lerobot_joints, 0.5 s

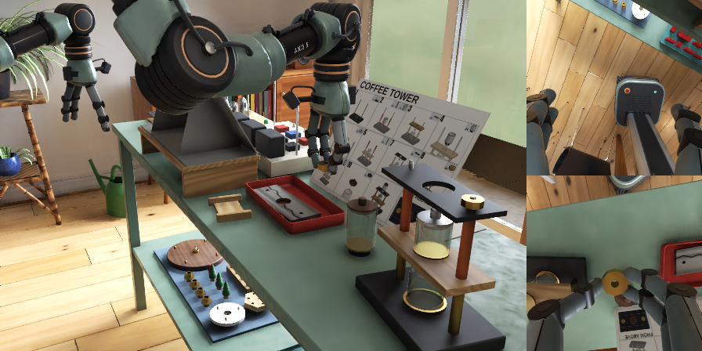R joints 8 30 92 30 -100 -59, 456 -405 211, 0 0 -100, 49 87 0, 21, tips 0 -20 145, 12 19 146, -12 17 146. L joints -4 0 111 0 -106 90, 390 239 193, 0 0 -100, 0 -100 0, 126, tips 0 75 145, 12 -74 147, -12 -74 147. Torso joints 940. Base. Camera -304 -889 525, 72 60 -36, 64 -77 0
{"right_j1.pos": 7.9, "right_j2.pos": 29.7, "right_j3.pos": 92.2, "right_j4.pos": 30.1, "right_j5.pos": -99.6, "right_j6.pos": -59.3, "right_grip.pos": 16, "right_thumb_x.pos": 0.0, "right_thumb_y.pos": -19.9, "right_thumb_z.pos": 144.8, "right_index_x.pos": 11.5, "right_index_y.pos": 18.7, "right_index_z.pos": 146.4, "right_middle_x.pos": -11.5, "right_middle_y.pos": 16.7, "right_middle_z.pos": 146.0, "left_j1.pos": -4.1, "left_j2.pos": 0.3, "left_j3.pos": 110.5, "left_j4.pos": 0.3, "left_j5.pos": -106.4, "left_j6.pos": 90.1, "left_grip.pos": 100, "left_thumb_x.pos": 0.0, "left_thumb_y.pos": 75.1, "left_thumb_z.pos": 145.4, "left_index_x.pos": 11.5, "left_index_y.pos": -74.1, "left_index_z.pos": 146.5, "left_middle_x.pos": -11.5, "left_middle_y.pos": -74.1, "left_middle_z.pos": 146.5, "t1.pos": 940.3, "forward.pos": 0.0, "left.pos": 0.0, "turn_left.pos": 0.0}

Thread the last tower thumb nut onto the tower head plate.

{"right_j1.pos": 9.6, "right_j2.pos": 37.0, "right_j3.pos": 92.6, "right_j4.pos": 37.6, "right_j5.pos": -101.6, "right_j6.pos": -79.6, "right_grip.pos": 5, "right_thumb_x.pos": 0.0, "right_thumb_y.pos": -5.9, "right_thumb_z.pos": 139.4, "right_index_x.pos": 11.5, "right_index_y.pos": 7.6, "right_index_z.pos": 142.4, "right_middle_x.pos": -11.5, "right_middle_y.pos": 7.7, "right_middle_z.pos": 142.6, "left_j1.pos": -4.1, "left_j2.pos": 0.3, "left_j3.pos": 110.5, "left_j4.pos": 0.3, "left_j5.pos": -106.4, "left_j6.pos": 90.1, "left_grip.pos": 100, "left_thumb_x.pos": 0.0, "left_thumb_y.pos": 75.2, "left_thumb_z.pos": 145.4, "left_index_x.pos": 11.5, "left_index_y.pos": -74.1, "left_index_z.pos": 146.5, "left_middle_x.pos": -11.5, "left_middle_y.pos": -74.1, "left_middle_z.pos": 146.5, "t1.pos": 940.4, "forward.pos": 0.0, "left.pos": 0.0, "turn_left.pos": 0.0}
